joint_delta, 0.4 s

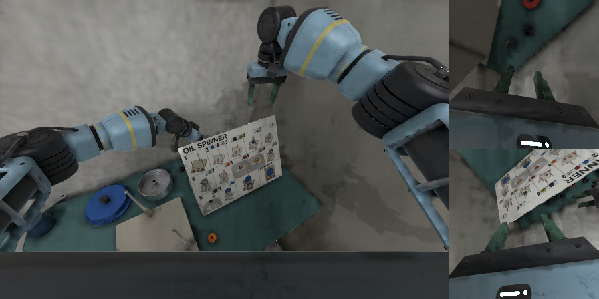R joints 115 11 -82 49 90 -102 31, 621 -127 361, 0 0 -100, -12 99 0, 68. L joints 97 28 -97 72 82 -42 4, 655 111 144, 41 -38 -83, 68 73 0, 43. Torso joints 475. Base. Camera 145 0 635, 67 0 -74, 0 -100 0

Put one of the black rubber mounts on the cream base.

R500499500500500499500500 L400472527409534585351500 B500500500
